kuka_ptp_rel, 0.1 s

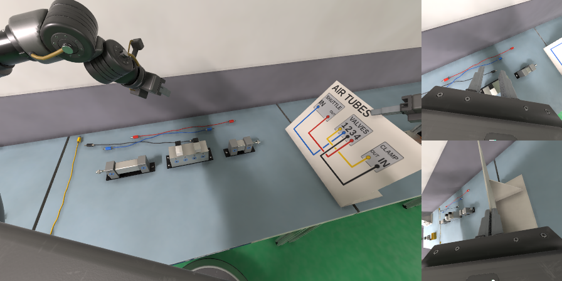R joints 94 40 -109 28 -55 58 -97, 711 -460 261, 40 62 -67, 37 -78 -50, 3. L joints 103 52 -88 120 -71 -20 -39, 589 278 329, 64 -17 -75, -25 -97 0, 33. Torso joints 778. Base. Head 12 50. Camera 122 17 671, 64 13 -76, 20 -98 0

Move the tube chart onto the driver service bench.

R: PTP_REL {A1 0.10, A2 0.36, A3 0.78, A4 0.66, A5 -0.66, A6 -0.81, A7 -0.45}
R: GRIP(29.6)
L: PTP_REL {A1 0.06, A2 0.15, A3 0.03, A4 0.23, A5 -0.04, A6 0.00, A7 0.10}
